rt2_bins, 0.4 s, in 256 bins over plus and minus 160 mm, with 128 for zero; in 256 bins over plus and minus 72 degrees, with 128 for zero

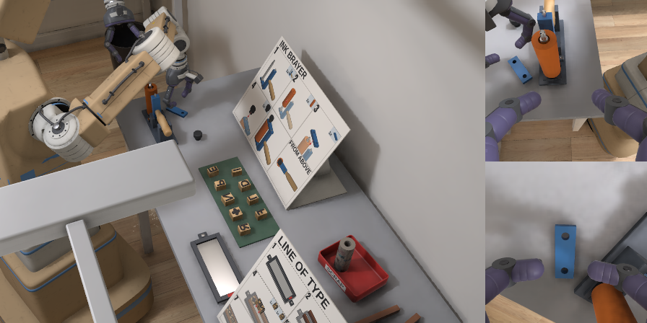R 474 -136 51, 0 0 -100, -97 -24 0, 35, tips 0 -26 130, 0 25 131. L 415 27 166, -25 -66 -71, -94 35 0, 46, tips 0 32 146, 0 -31 147. Base. Camera -356 -1225 1266, 49 47 -74, 72 -69 4

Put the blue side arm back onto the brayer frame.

0 129 127 119 128 128 131 183 128 128 128 128 128 128 128 128 128 128 128 128 162 128 128 128 128 128 128 128 128 128
